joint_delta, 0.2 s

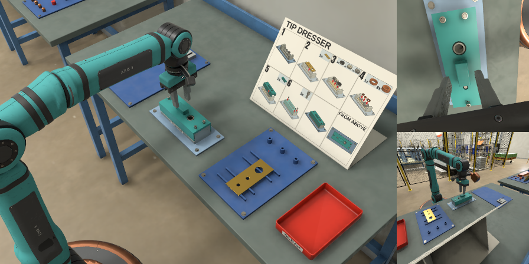R joints 11 -2 102 0 80 -85, 621 -113 113, 0 0 -100, -96 28 0, 38. Camera -177 -740 1018, 56 40 -72, 52 -85 -7

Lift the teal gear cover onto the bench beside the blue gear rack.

R497501506505491542503
